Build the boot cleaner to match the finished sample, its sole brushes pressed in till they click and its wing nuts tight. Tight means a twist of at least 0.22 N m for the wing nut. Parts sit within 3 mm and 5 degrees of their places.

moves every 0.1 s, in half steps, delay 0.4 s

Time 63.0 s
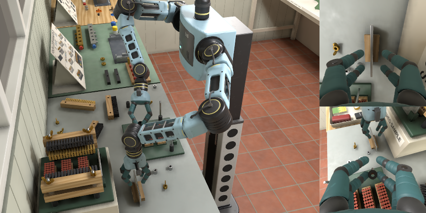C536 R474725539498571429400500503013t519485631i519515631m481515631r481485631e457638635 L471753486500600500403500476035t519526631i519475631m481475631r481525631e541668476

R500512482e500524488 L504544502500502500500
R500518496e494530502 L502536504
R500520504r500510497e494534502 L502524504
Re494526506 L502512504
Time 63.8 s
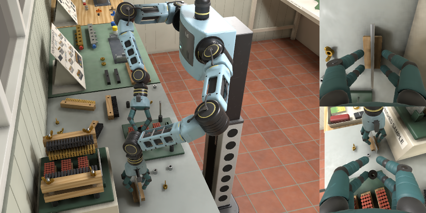C536 R473729534498571430400500502013t519485631i519515631m481515631r481485631e457644632 L471763487500600500403500477035t519526631i519475631m481475631r481525631e538671478

hold
hold
Rm500490497
hold
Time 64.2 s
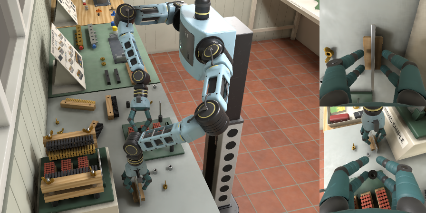C536 R474730534498571429400500503013t519485631i519515631m481515631r481485631e456646632 L471763487500600500403500477035t519526631i519475631m481475631r481525631e538671478

Lt500498500i500502500m500502500r500498500
R502514502m500490496 Lt500495500i500505500m500505500r500495500
R502536504r500510496e496548502 Lt500495500
R502556504e496574506 Lt500495500i500505500m500505500r500495500
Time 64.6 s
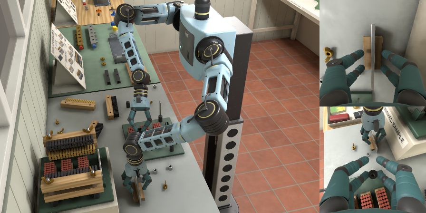C536 R474730534498571429400500503013t519485631i519515631m481515632r481485631e456646632 L471763487500600500403500477035t519526631i519475631m481475631r481525631e538671478

R502566504e498590510 Lt500495500i500505500m500505500r500495500
R500570504m500490496e502588512 Lt500495500i500505500m500505500r500495500
R500570504e508588510 Lt500495500i500505500m500505500r500495500
R500568504e512584512 Lt500495500i500505500m500505500r500495500
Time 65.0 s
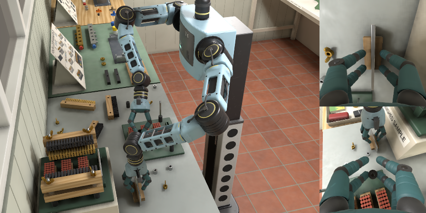C536 R474734534498571430400500502013t519485631i519515631m481515632r481485631e456649632 L471763487500600500403500477026t519521631i519479631m481479631r481521631e538671478

R502568504r500511496e516582512 Lt500495500i500505500m500505500r500495500
R502568504e520578510 Lt500495500i500505500m500505500r500495500
R502568504e524576508 Lt500495500i500505500m500505500r500495500
R500556506e520556506 L500494502t500495500i500505500m500505500r500495500
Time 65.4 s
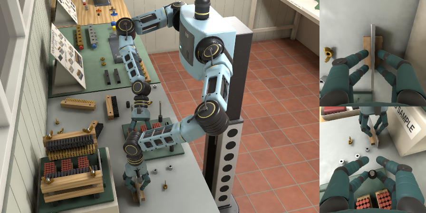C536 R474745534498571430400500502013t519485631i519515631m481515631r481485631e456663634 L471763487500600500403500477014t519515631i519485631m481484631r481515631e538671478

R500538504e516538502 L502486502t500499500i500501500m500505500r500495500
R502520504e508518500 L502472502t500494497i500509496m500509496r500491496
Rr500512495e504508498 L502456502t500486492i500522488m500521488r500479488
L502446504t500478487i500532479m500531479r500469479
